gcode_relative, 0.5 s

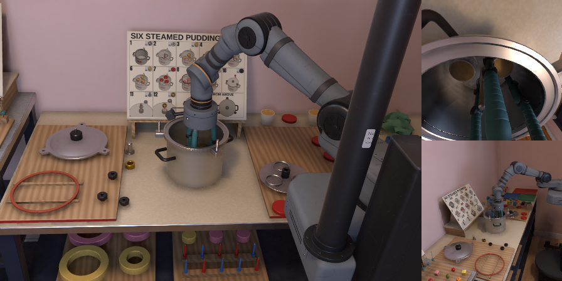R 532 345 61, 0 0 -100, -80 -59 0, 61. Base. Camera -600 474 864, 83 -12 -54, -10 -99 7

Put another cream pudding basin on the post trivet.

G91 G1 X0.0 Y0.0 Z1.5 A0.0 B0.0 C0.0 S66.0
